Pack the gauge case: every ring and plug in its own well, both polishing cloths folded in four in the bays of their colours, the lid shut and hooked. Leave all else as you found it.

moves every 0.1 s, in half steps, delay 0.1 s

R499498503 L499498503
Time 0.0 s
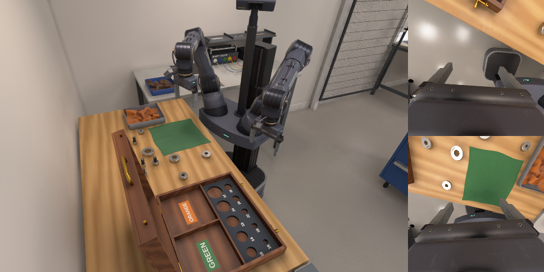C536 R481628495500600500430500571110e488576573 L566653444500600500430500571110e603573510

R499494503 L499494503
R499482503e500482500 L499480503e500482500
R502464503e500464500 L501464502e500464500
R502452503e500456500 L501452502e500456500
R499448503e501458497 L499446503e501458502
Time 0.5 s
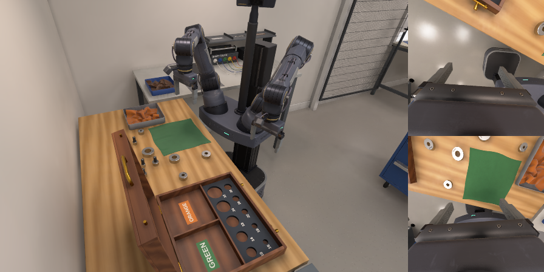C536 R481622495500600500430500571110e489572573 L566648444500600500430500571110e603569510

R499452503e501460497 L499450503e501460502
R501458502e500460500 L499458503e500460500
R501458502e500460500 L502460503e500458500
R499462503e498460501 L502464503e499458498
R500476504e498464501 L499474503e498464497
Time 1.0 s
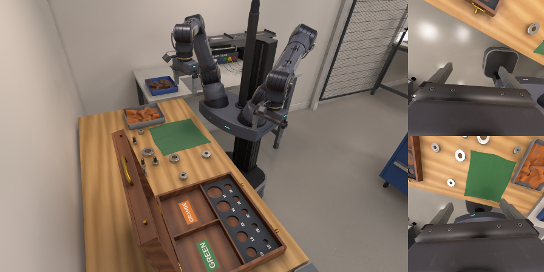C536 R481610495500600500430500571110e489561573 L566635444500600500430500571110e604557510

hold
hold
R499498503
hold
hold
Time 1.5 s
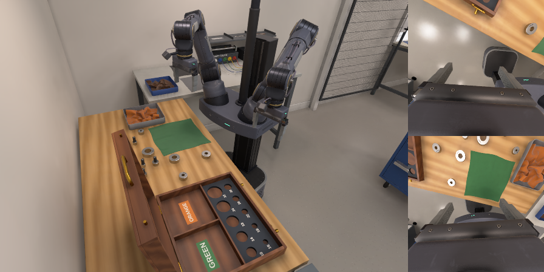C536 R481608495500600500430500571110e488556573 L566634444500600500430500571110e603553510

B501502500
B504510500
B509523500
B515535500
B519545500
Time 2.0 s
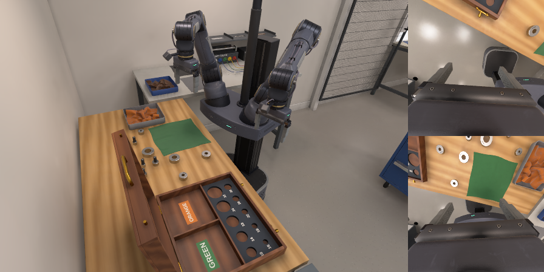C536 R483608489500600500430500571110e490556568 L568633438500600500430500571110e605553505

B521551500
L503500501 B522554500
B521552501
B520548501
B516539500
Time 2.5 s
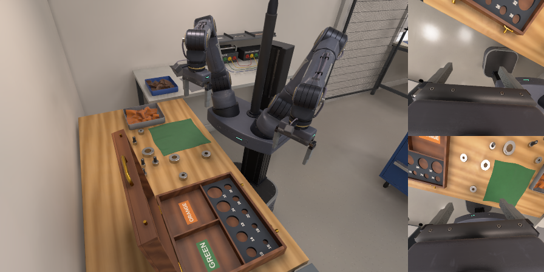C536 R497608457500600500430500571110e504556535 L582634406500600500430500571110e619553472

B512530500
B507518500
hold
hold
hold
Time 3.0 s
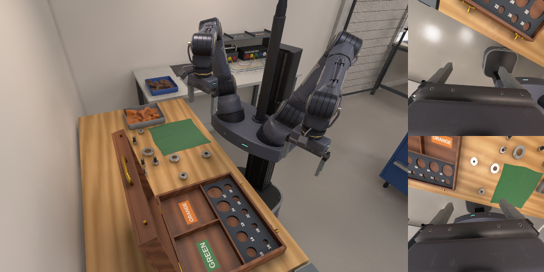C536 R500608449500600500430500571110e507556527 L585633398500600500430500571110e622553464

hold
hold
hold
hold
hold
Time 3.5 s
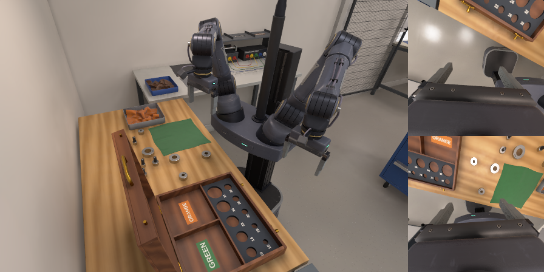C536 R500608449500600500430500571110e507556527 L585634398500600500430500571110e622553464

B502506500
B506516500
B511528500
B515539500
B518548500
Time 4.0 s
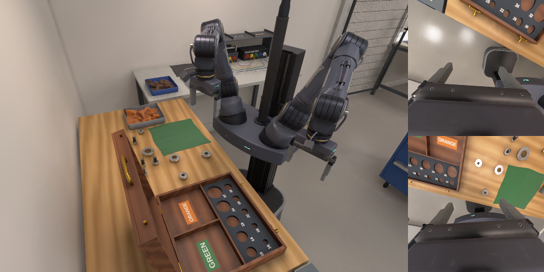C536 R503608441500600500430500571110e510556520 L588633390500600500430500571110e625553457

B520553501
B522556501
B522558500
B521554500
B519550500
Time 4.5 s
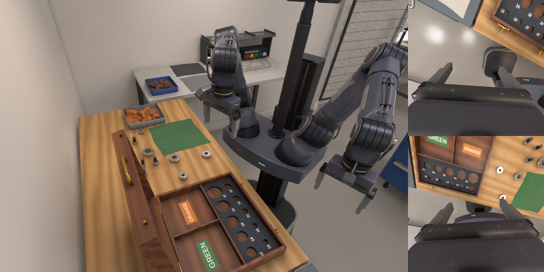C536 R518608408500600500430500571110e525556486 L603634357500600500430500571110e640553423

B516542500
B512532500
B509522500
hold
hold
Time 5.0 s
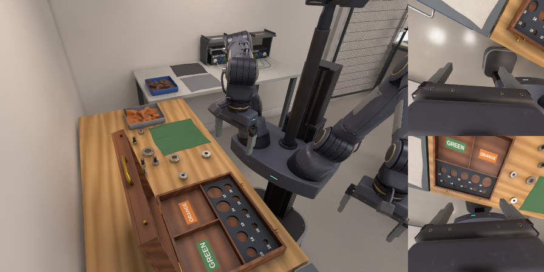C536 R525608392500600500430500571110e532556471 L610634342500600500430500571110e647553408

hold
hold
hold
hold
hold
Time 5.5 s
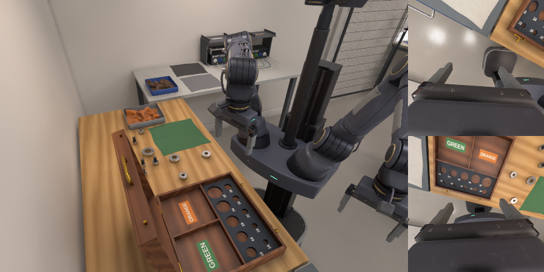C536 R524608393500600500430500571110e532556471 L610634342500600500430500571110e647553408

hold
R498508515500498500500
R496518528500494500494
R491528546500492500500
R486534561500490500489
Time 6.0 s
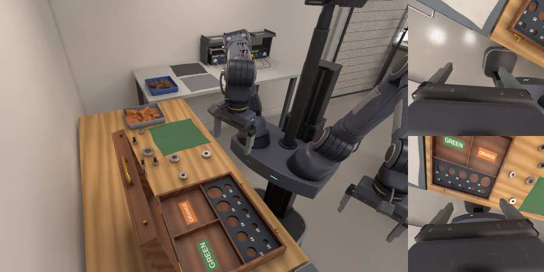C536 R523612398500600500427500568109e531555476 L610634342500600500430500571110e647553408

R484542569500486500500
R485548573500484500495
R480550578500484500500
R480548578500486500495
R482548580500486500500
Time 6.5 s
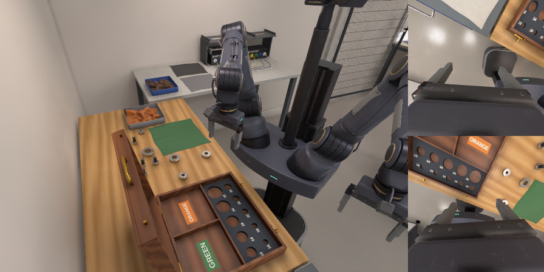C536 R519626418500600500418500557089e529552495 L610633342500600500430500571110e647553408

R483550582500484500495
R482550580500484500500
R480550578500484500495
R483546574500486500500
R482548577500486500495
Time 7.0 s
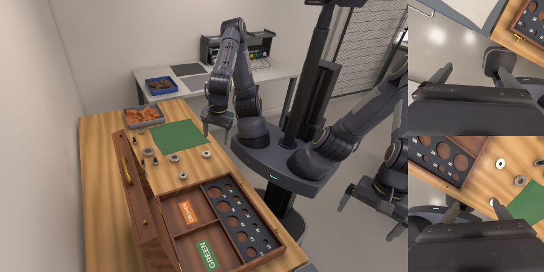C536 R513640440500600500410500545079e531552511 L610633342500600500430500571110e647553408

R481550575500484500500
R482550573501484502495
R482552570501486502500
R483558572500486500497
R485564563500488500500
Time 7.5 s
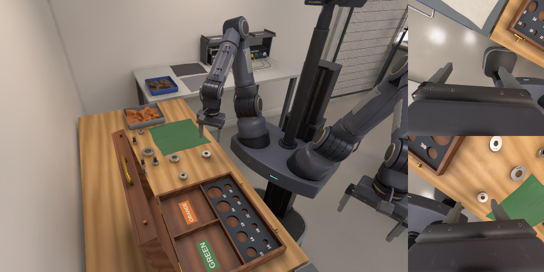C536 R509653458500600500405500532066e534553519 L610633342500600500430500571110e647553408

R489574554500490500500
R494572532
R499564513
R499548503501500502500
R499528503
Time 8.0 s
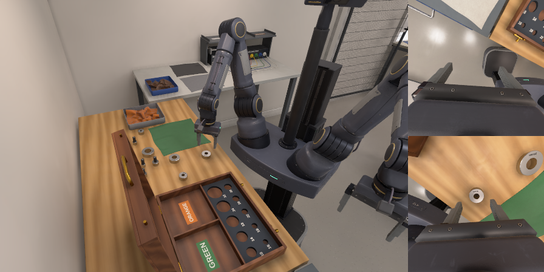C536 R507672467501600500404500527066e530553513 L609633342500600500430500571110e647553408

R499512503
hold
hold
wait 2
R500506500500500500503
R500516500500500500496
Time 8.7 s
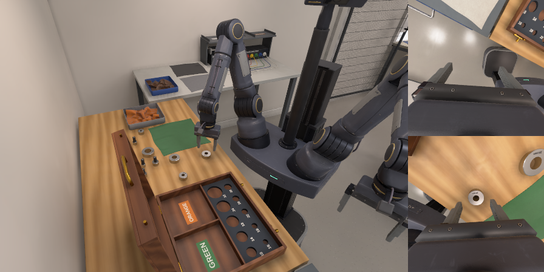C536 R506675467500600500404500527066e527553508 L610633342500600500430500571110e647553408

R499526498
R500530496500500500490
R501530497
R502530499498500501488
R501522502
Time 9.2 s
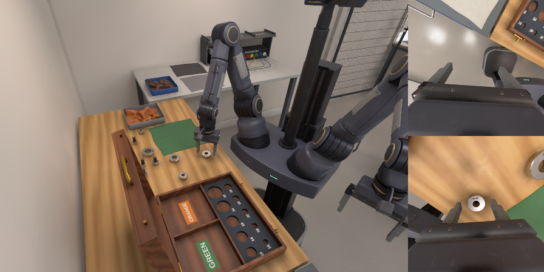C536 R506682466500600500404500527069e522555501 L609633342500600500430500571110e647553408

R501512502
R501506502
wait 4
R501498502
hold
hold
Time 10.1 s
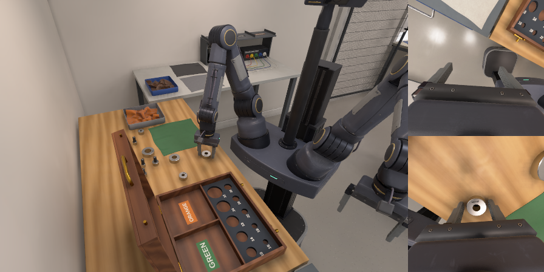C536 R506685466500600500404500527057e519556497 L609633342500600500430500571110e647553408

R501498502500500500476
hold
hold
hold
hold
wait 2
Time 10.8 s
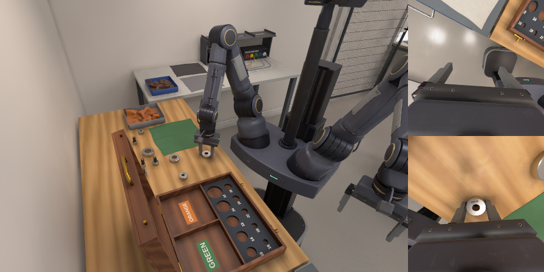C536 R506685466500600500404500527044e520556498 L609633342500600500430500571110e647553408

hold
R499486503
R499468503
R501444502
R504428495
R511432472
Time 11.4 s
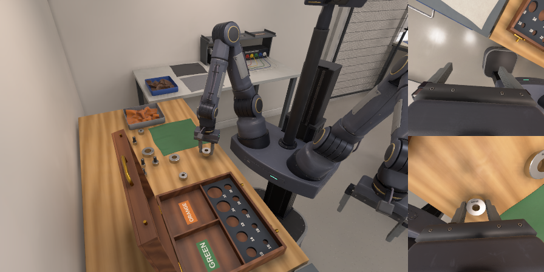C536 R506676466500600500404500527044e527553509 L609633342500600500430500571110e647553408

R518446446
R521470428
R522490415
R522500411499500498500
R523498408
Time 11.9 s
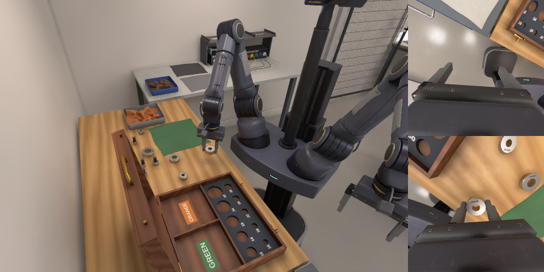C536 R511667448500600500404500527044e525553499 L609633342500600500430500571110e647553408

R524498410
R527498410
R527496415
R526496413
R523498412
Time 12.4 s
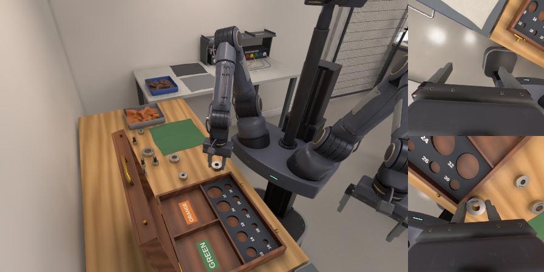C536 R517667425500600500404500527044e524556483 L610633342500600500430500571110e647553408

R523500408
R521498409
R520494412
R522494411
R524496414
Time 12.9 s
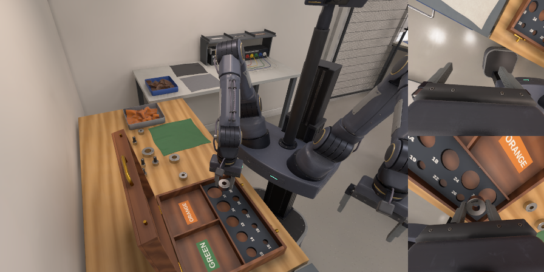C536 R524666397500600500404500527044e525564460 L610634342500600500430500571110e647553408

R528500412
R525506419
R517524437
R512538462
R505536485
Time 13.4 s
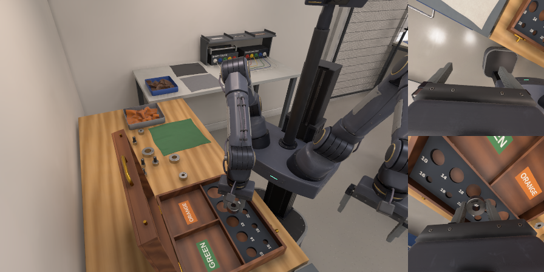C536 R530670376500600500404500527044e529574444 L610634342500600500430500571110e647553408

R502526499
R499512506
hold
hold
hold
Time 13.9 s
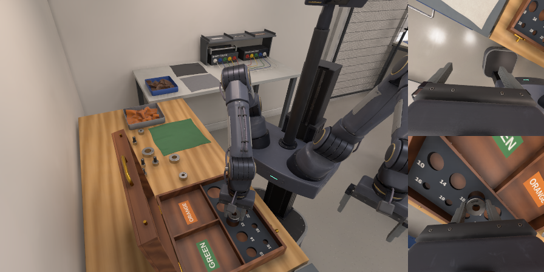C536 R530675375500600500404500527044e529575442 L610634342500600500430500571110e647553408

R500500500
R499502498
R497506499
R497510499
R500510500
R501510502
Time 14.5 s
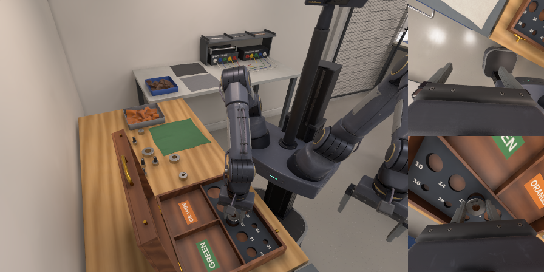C536 R530677374500600500404500527044e529577441 L610634342500600500430500571110e647553408

R499506503
R499504503
hold
hold
hold
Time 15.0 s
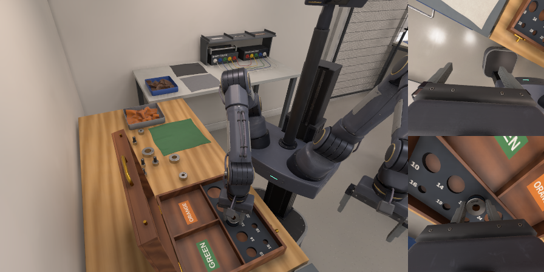C536 R530680374500600500404500527044e528578440 L610634342500600500430500571110e647553408

hold
R499500503
R499502503
R499504503
R499504503
R499504503
R499504503
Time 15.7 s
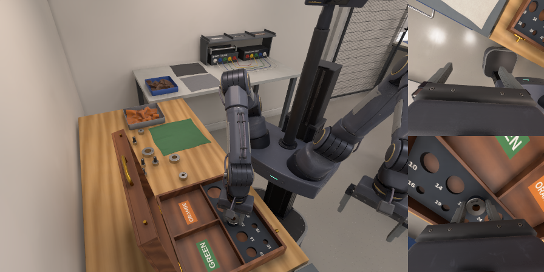C536 R529681374500600500404500527044e528578440 L610634342500600500430500571110e647553408

R499502503
R499504503
R499498503
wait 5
R499498503500500500515
R500498504500500500509
hold
R501498502
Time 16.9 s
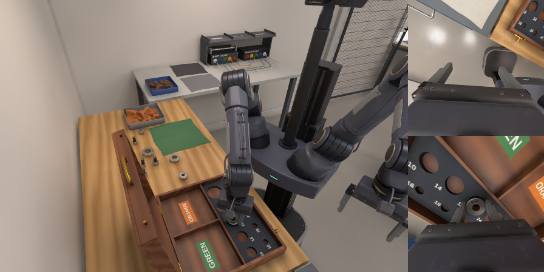C536 R529681374500600500404500527044e528579440 L610634342500600500430500571110e647553408

hold
hold
hold
hold
R499484503
R499464503
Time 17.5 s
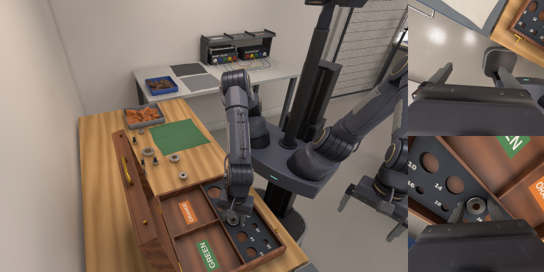C536 R529681374500600500404500527053e528579439 L610634342500600500430500571110e647553408

R498444504
R493434511
R475442532
R454460555500500500504
R439480569
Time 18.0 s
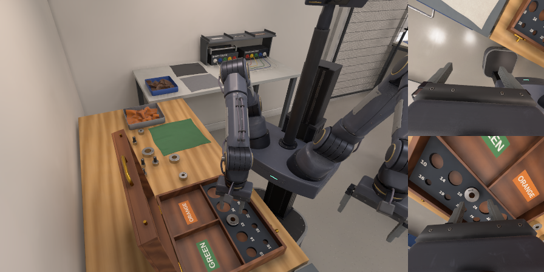C536 R526667379500600499404500527053e528572447 L610634342500600500430500571110e647553408

R437492572
R438496574
R439496576
R437498577
R439500576
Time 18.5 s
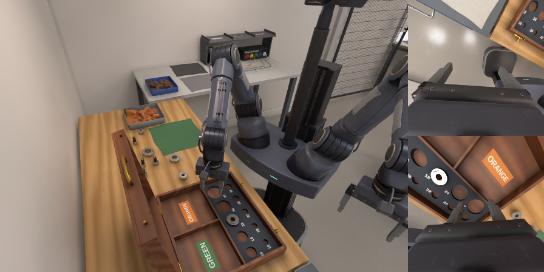C536 R508665399500600499404500527057e520565463 L610634342500600500430500571110e647553408

R440500573
R437498572
R438498574
R439500576
R442508569
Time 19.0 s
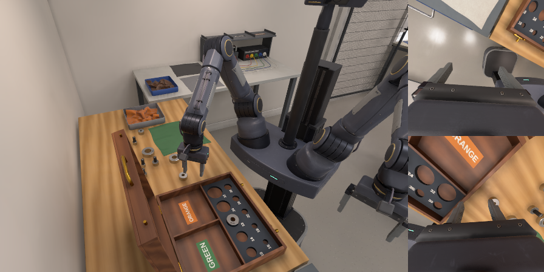C536 R491665419500600499404500527057e515561478 L610633342500600500430500571110e647553408

R444520565
R461538543
R482554521
R494548506
R498530501
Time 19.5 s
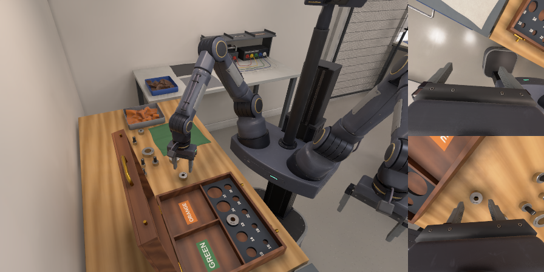C536 R481675430500600500404501526057e509563482 L609633342500600500430500571110e647553408

R501514502
R501504502
hold
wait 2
R501502502500500500503
R501508502500500500495
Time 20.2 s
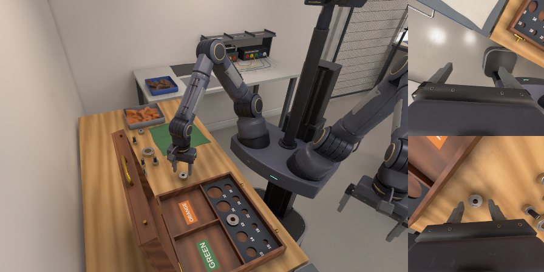C536 R481678430500600500404500527057e508565480 L610633342500600500430500571110e647553408

R503516501
R503520498500500500494
R502520499
R503518501
R501514502
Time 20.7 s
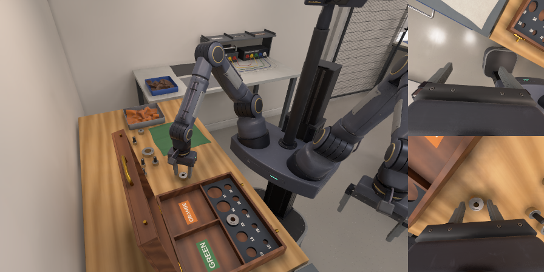C536 R481682430500600500404500527051e506567478 L610633342500600500430500571110e647553408

R501508502
R501504502
hold
hold
R500498500501500502475
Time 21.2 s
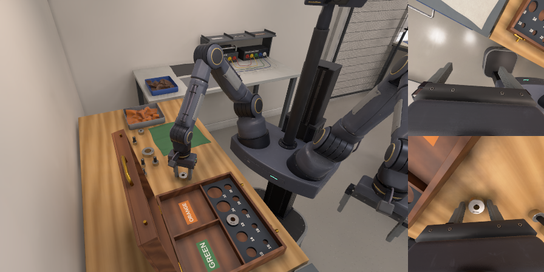C536 R481685430500600500404500527051e505568476 L610633342500600500430500571110e647553408

hold
R501498502
hold
hold
hold
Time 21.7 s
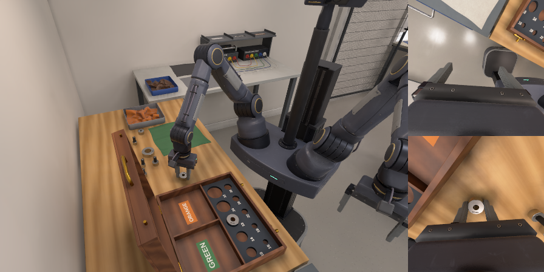C536 R481685430500600501404499527036e506568476 L610633342500600500430500571110e647553408

hold
hold
R501484502
R500466500
R500446500
R502430496
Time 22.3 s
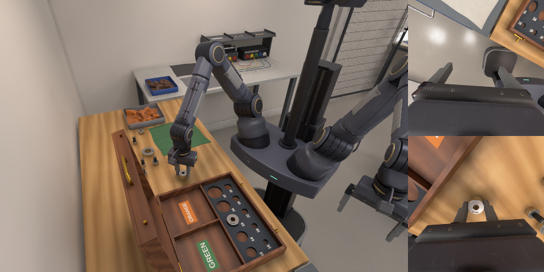C536 R481680430499600500404499527036e507566478 L610633342500600500430500571110e647553408

R516428480
R532438464
R546462445
R553484434
R560492430499498498500
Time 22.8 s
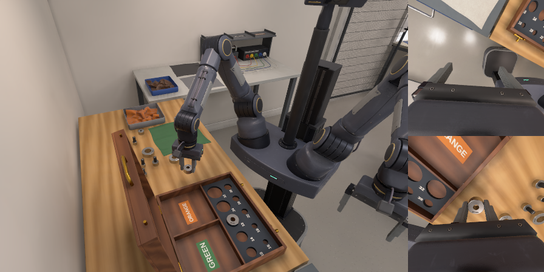C536 R488665420499600501404499527036e513561480 L610633342500600500430500571110e647553408

R561494429
R560498430
R557500429
R557500429
R558498431
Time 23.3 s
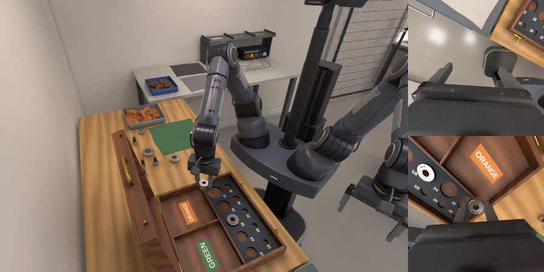C536 R505665399500600501403500526036e517564466 L610633342500600500430500571110e647553408

R559498432
R558498431
R557498429
R560498427
R558498431
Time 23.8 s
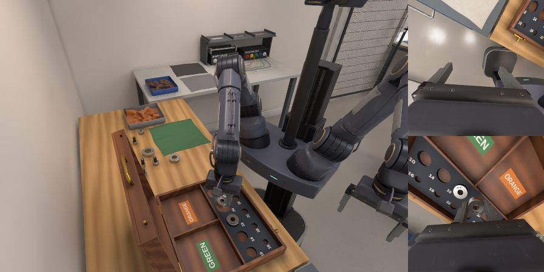C536 R522665377500600501403500526036e526572447 L610634342500600500430500571110e647553408

R559498432
R556508435497500499500
R552524439
R532542461
R512552485
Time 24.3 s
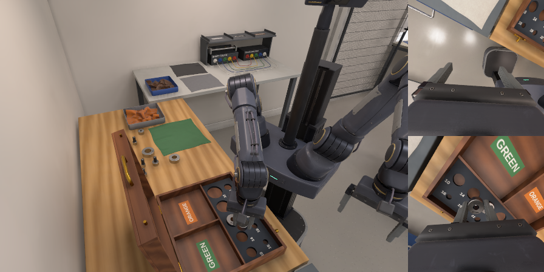C536 R536669361500600500403500526036e534581435 L610634342500600500430500571110e647553408

R502544499
R499528503
R500512504
hold
hold
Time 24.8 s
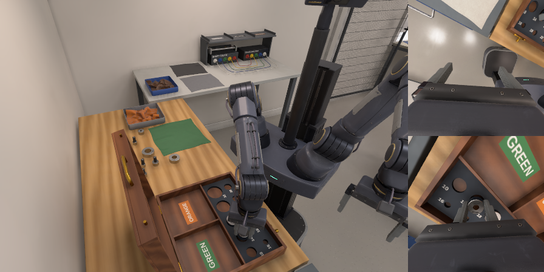C536 R537678360500600500403501526036e534586431 L610634342500600500430500571110e647553408

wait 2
R499500503
R499502503501502502500
R498504504
R499504503
R499504503
R499504503
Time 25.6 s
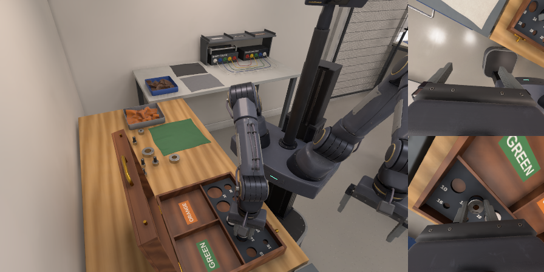C536 R536679360500600500404500527036e535587431 L610634342500600500430500571110e647553408

R499506503
R499506503
R499506503
R499504503
R499506503
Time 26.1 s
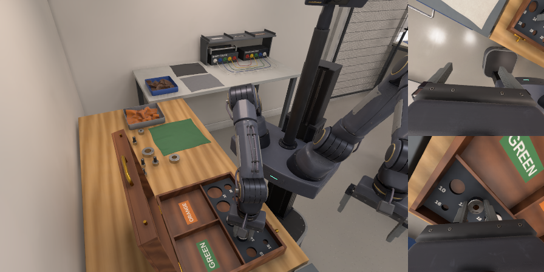C536 R536681360500600500404500527036e535588430 L610634342500600500430500571110e647553408

R501508502
R499498503500500500500
hold
hold
hold
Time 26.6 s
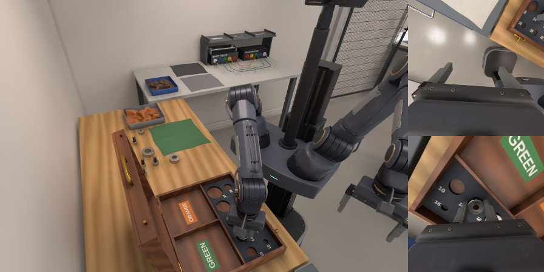C536 R536681360500600500404500527036e534588430 L610634342500600500430500571110e647553408

hold
R501498502
R501498502500500500514
R501498502500500500510
hold
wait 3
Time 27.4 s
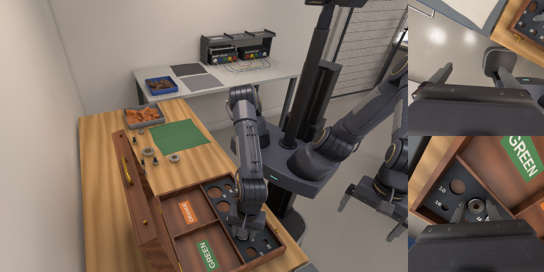C536 R536681360500600500404500527046e534588430 L610634342500600500430500571110e647553408

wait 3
R499484503
R500466504
R499444506
R494432513500500500505
R475440539
